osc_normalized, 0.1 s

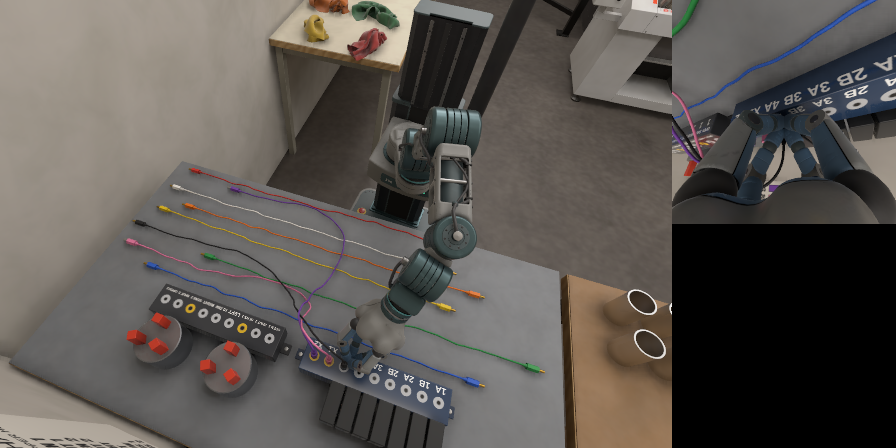R 765 98 72, 48 -25 -84, 85 37 37, 2, tips 0 -10 158, 10 0 158, 0 11 157, -12 0 157. Base. Camera 929 117 806, -52 -22 -83, -42 91 2

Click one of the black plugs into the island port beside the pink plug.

[0.001, -0.002, 0.003, 0.000, 0.000, 0.000, 1.00, 0.000, 0.021, -0.015, -0.031, 0.000, -0.028, 0.000, -0.026, -0.027, 0.031, 0.000, -0.025, 0.000, 0.000, 0.000]
